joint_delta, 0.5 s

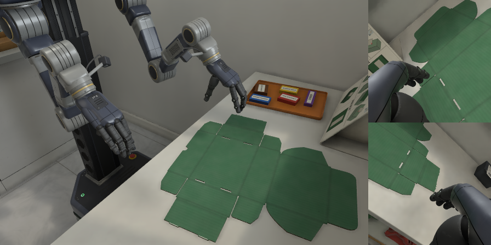R joints 1 23 12 120 5 -109 -14, 446 -245 145, -4 0 -100, 100 5 -4, 96, tips 15 -12 123, 21 106 124, 4 106 125, -13 107 122, -28 104 102. L joints -14 41 -2 86 -9 -94 16, 582 88 135, -4 0 -100, -100 -5 4, 96, tips 15 12 123, 21 -106 124, 4 -106 125, -13 -107 122, -28 -104 102. Torso joints 531. Base. Camera 929 -551 565, -51 64 -57, 80 60 -4

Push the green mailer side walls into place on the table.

R490662466227472596500500t500500500 L560554528419513514460500
